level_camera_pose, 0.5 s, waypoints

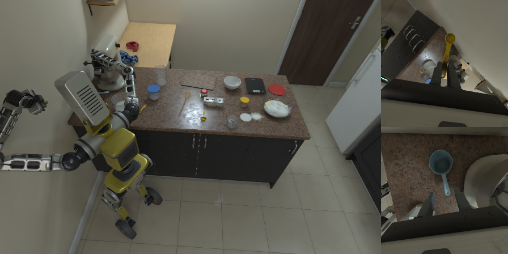R -674 1037 1392, -17 99 -3, -21 0 98, 46. L -743 786 840, -14 75 65, -50 -62 60, 13. Base. Camera 1213, 2 74 67, 100 -3 0
R331759598483599497479500598046 L314696460486575565450438560013 B500500500

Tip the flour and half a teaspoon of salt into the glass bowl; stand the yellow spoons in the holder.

L314696460486575565450438560000 B472499541
